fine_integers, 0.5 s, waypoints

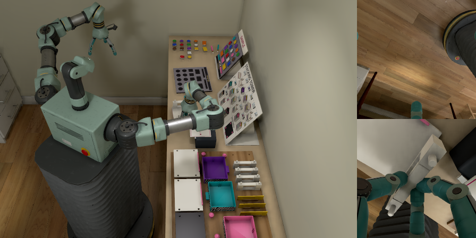R 499 -266 94, 5 10 -99, -77 -63 -10, 7, tips 0 -21 146, 4 5 144, -5 4 143. L 561 329 308, 0 0 -100, 0 -100 0, 142, tips 0 82 147, 71 -41 147, -71 -41 147. Base. Camera -588 -769 1391, 60 31 -74, 48 -88 2
49919,-26552,9438,-27393,12992,-72,686,0,-2059,14553,421,516,14425,-550,440,14267,56084,32858,30825,31409,11,-33,14210,0,8201,14657,7109,-4104,14653,-7108,-4105,14653,0,0,0

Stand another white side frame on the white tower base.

49899,-26416,8016,-27560,12873,116,2761,0,982,12677,-2574,-1489,11324,2273,-1357,11573,56083,32881,30824,31415,11,-30,14210,0,8202,14656,7109,-4104,14653,-7109,-4105,14653,5,5,3
